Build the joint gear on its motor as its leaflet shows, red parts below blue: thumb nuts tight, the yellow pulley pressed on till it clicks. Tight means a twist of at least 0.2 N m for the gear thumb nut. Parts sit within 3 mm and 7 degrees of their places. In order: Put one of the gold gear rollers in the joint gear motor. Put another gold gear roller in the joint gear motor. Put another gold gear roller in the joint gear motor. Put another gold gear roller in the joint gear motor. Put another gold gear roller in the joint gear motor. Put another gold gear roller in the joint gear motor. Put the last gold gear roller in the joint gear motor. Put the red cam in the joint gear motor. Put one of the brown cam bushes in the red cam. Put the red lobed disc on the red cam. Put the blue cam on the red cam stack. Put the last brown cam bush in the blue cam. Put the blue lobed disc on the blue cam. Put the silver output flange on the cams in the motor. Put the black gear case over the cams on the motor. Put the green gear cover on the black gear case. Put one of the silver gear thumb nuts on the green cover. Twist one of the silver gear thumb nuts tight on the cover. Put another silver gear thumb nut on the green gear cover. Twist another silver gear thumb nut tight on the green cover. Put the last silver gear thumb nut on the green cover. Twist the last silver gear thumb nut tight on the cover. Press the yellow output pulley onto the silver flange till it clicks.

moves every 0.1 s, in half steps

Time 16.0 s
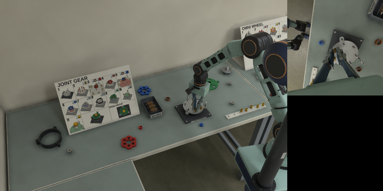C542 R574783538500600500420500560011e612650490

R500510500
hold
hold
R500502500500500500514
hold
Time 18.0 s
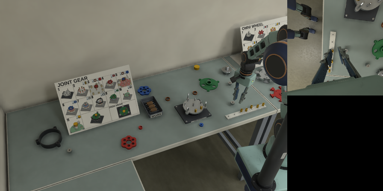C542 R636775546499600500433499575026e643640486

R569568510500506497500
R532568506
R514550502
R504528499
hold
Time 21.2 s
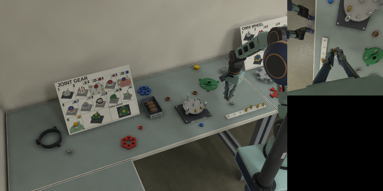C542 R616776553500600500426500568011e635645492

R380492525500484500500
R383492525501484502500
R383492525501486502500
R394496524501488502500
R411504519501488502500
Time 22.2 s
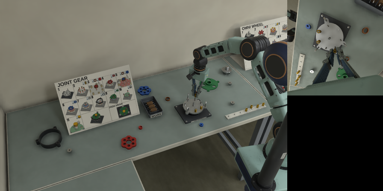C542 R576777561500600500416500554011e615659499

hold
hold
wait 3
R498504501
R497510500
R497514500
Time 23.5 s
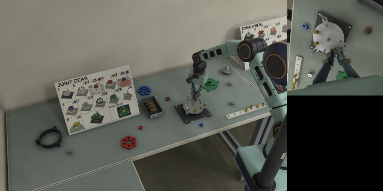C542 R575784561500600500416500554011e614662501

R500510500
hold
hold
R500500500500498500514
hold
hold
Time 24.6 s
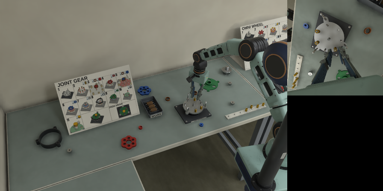C542 R576780561499600500415499553026e615660499

R588472483499488498500
R615490482499486498500e570456489
R622502479500484500500
R624508477500484500500
R626508476499484498500
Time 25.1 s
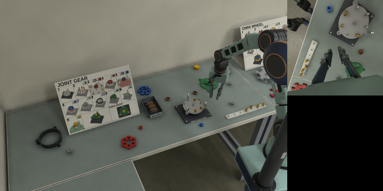C542 R605777556499600501409499541026e633649495

R627506478499484498500
R627506478499484498500
R627510478499484498500
R621516477499484498500
R599530481499486498500
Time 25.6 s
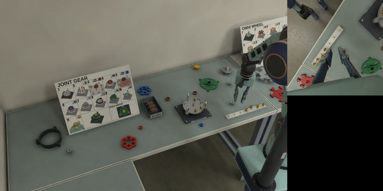C542 R639780550500600500404499527026e651644492

R576540487499490498500
R542540493
R519532495
R504516499
hold
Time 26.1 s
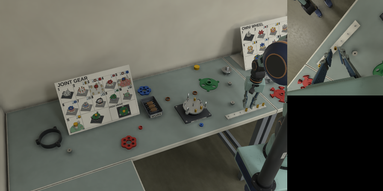C542 R650788548500600500403500523026e657648495

hold
R498500501500498500500
hold
R500500500500500500500
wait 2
R500516500
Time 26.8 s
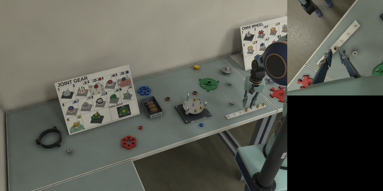C542 R650788548500600500402500522026e656648495

R498530501
R498532501
R498524501
R500512500
hold
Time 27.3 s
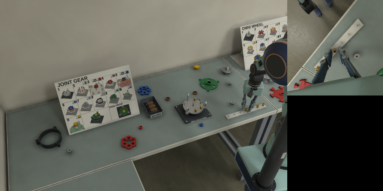C542 R650795548500600500402500522026e656652498

hold
R500500500500500500475
hold
hold
hold
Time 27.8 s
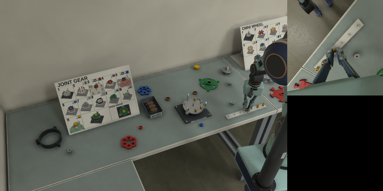C542 R650795548500600500402500522012e656652498

hold
hold
R500496500
R500478500e507488487
R497456500
R477434500500498500500
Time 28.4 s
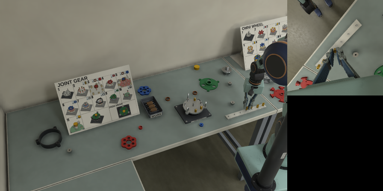C542 R649790548500600500402500522012e657649496

R450420504
R418436508500494500500
R395460511500492500500
R380480512497492500500
R377488511498492501500
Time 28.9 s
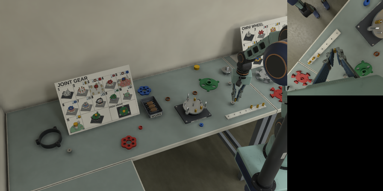C542 R627776550500600500401500517012e645643491

R379492510501492502500
R382492511501492502500
R382490511500492500500e451520515
R387494511500492500500
R405502511501494502500
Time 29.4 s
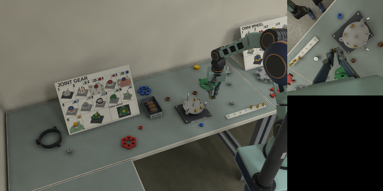C542 R595773553501600500400501509012e631648495

R422510507501494502500
R451516505
R475516504
R493510501
hold
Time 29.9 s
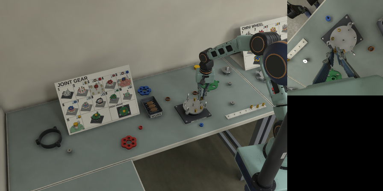C542 R583777554500600500400500507012e624653497

R500500500
hold
hold
hold
hold
R500506500
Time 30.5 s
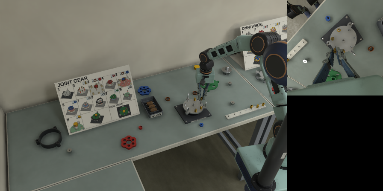C542 R583777554500600500400500507012e624653497

R500512500
R500516500
R500516500
R500520500
R500522500
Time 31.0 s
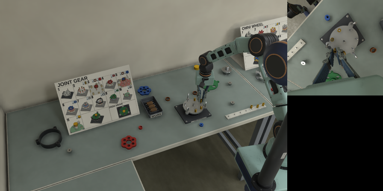C542 R583782554500600500400500507012e623655499

R500522500
R500518500
hold
hold
hold
R500502500500500500514
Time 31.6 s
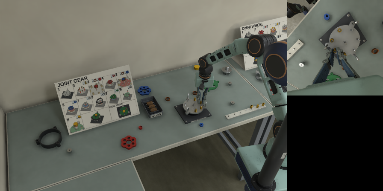C542 R583784554500600500400500507012e622657500

R500502500500500500513
hold
hold
hold
hold
R500486500
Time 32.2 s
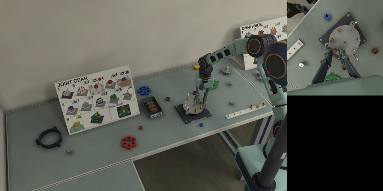C542 R583785554500600500400500507025e622657500

R500464500
R510446500
R524440499500504500500
R553452500500512500500
R590478499498520501500
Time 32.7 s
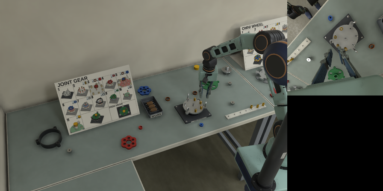C542 R588772554500600501401500511025e627649494

R614502500497524500500
R620512501499526498500
R621516500500526500500e555490496
R621516500500526500500e559494498
R621516500500526500500
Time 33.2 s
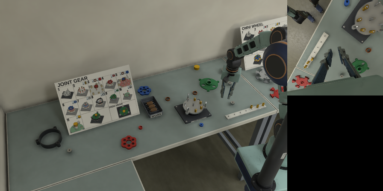C542 R620775554500600500406500534025e642645492

R621516500499526498500
R620518498499526498500
R618522499500526500500
R603530499500524500500
R584542498499518498500
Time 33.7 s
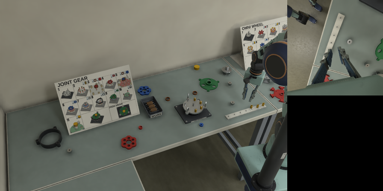C542 R652781554499600500417500556025e655647493

R551542501502510499500
R526536500502506499500
R508522501
hold
hold
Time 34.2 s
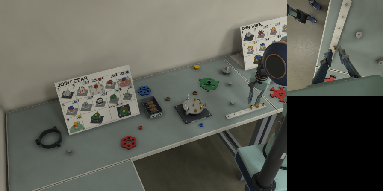C542 R659788554500600500420500560025e658651497

hold
hold
hold
R498516501
R497532502
R497534500
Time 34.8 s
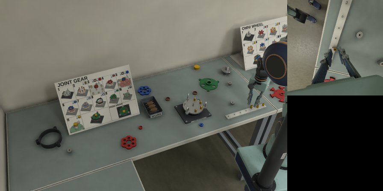C542 R659792554500600500420500560025e658653499

R499524498
R502512499
hold
R500500500
hold
R500500500500500500475
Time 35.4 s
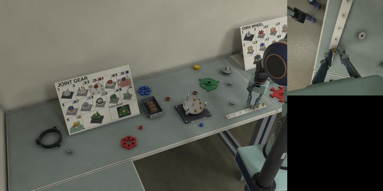C542 R659795554500600500420500560025e658655500

hold
hold
hold
hold
hold
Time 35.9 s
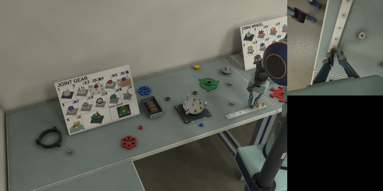C542 R659795554500600500420500560012e658655500

R500496500
R500478500
R496454498
R480426497
R458410495
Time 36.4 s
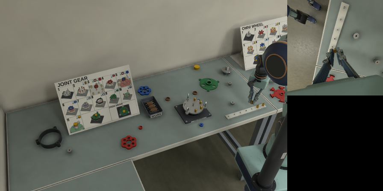C542 R656783554500600501420499560011e657649495

R426424489
R399450487497498500500e455470474
R381470486e451482485
R378482483498498501500
R378488483
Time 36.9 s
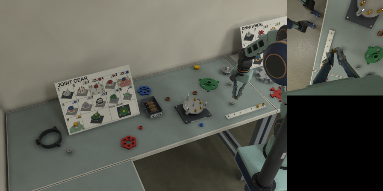C542 R627772550500600500419500559011e644641488

R378488483500498500500
R377488484500496500500
R379488485
R379488485500498503500
R378488483
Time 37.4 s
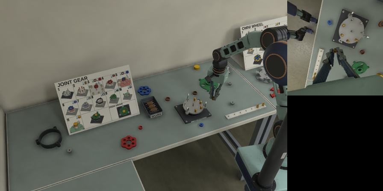C542 R594769545500600500418500557011e628641487

R379490485501498502500
R381492483
R392500485
R409512487500498500500
R438530492e469530516
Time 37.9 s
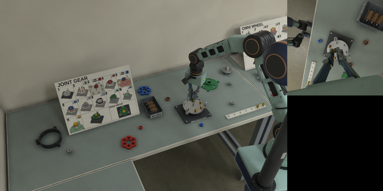C542 R566769541501600500417501556011e613647487

R465542497
R487540500500500503500
R497528500
R502516499
hold
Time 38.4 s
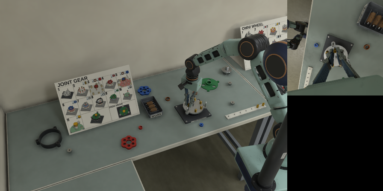C542 R563777541500600500417500556011e610652490

hold
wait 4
R500504500
R502510499
R502514499
R500516500
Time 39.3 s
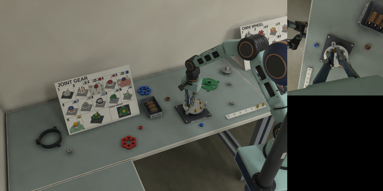C542 R564779541500600500417500556011e610653491

R498520501
R500524500
R500522500
R500518500
hold
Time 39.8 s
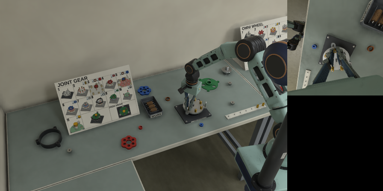C542 R563784541500600500417500556011e608656493

hold
hold
R500502500500500500514
hold
hold
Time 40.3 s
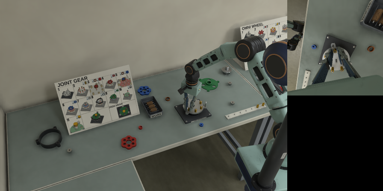C542 R563785541500600500417500556025e608656493

hold
hold
hold
R500486500
R500464500
R510442500
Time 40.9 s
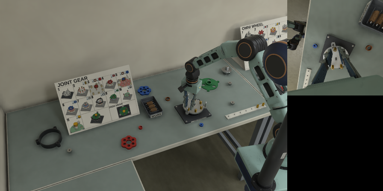C542 R564780541500600500417500556026e609654491

R525426503500498500500
R556434507500496500500
R595466512500494500500
R622494517500494500500
R627506518499492498500
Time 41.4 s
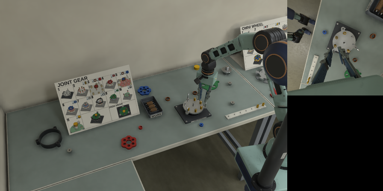C542 R586769544499600501415499552026e622644487

R625510517499492498500
R623512516499492498500
R627514518499492498500e566494507
R625512517500494500500e565498508
R626512516500494500500e563500507
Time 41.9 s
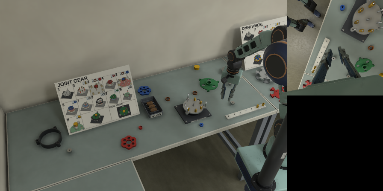C542 R620773549499600500411499546026e639641488

R628512515500492497500e561504506
R625512517500492497500
R625512517499492498500
R626516516500492500500
R623522516502494499500
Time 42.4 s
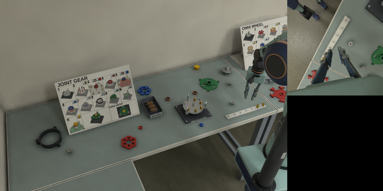C542 R654777553499600500408499539026e656644490

R604534513500494497500
R577548511
R549552508500498500500
R520542503
R504524502
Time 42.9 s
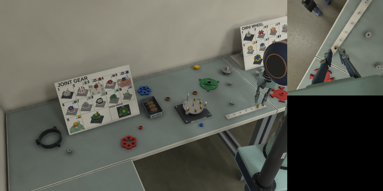C542 R669788555499600500407499536026e666652496

R499510498
hold
hold
hold
hold
R498516501
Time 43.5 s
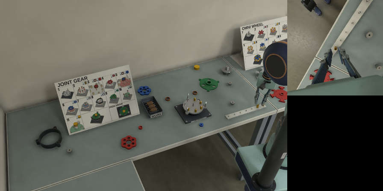C542 R669788555500600500407500536026e666653496

R497530502
R497532502
R500524500
R502512499
hold
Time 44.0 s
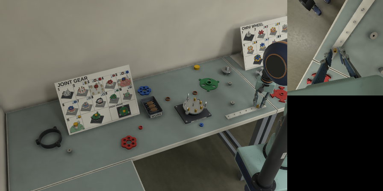C542 R668795555500600500407500536026e666656499

hold
R500500500500500500474
hold
hold
hold
